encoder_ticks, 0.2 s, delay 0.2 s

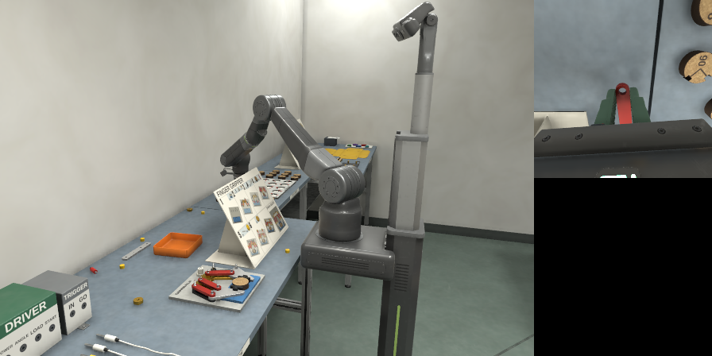R joints 29 64 61 0 56 -33, 581 -365 62, 0 0 -100, 7 -100 0, 19. Torso joints 534. Base. Camera -121 1335 644, 31 -92 -24, -95 -32 0
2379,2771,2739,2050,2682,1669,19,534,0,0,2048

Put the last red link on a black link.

2286,2786,2642,2051,2765,1756,0,534,0,0,2048
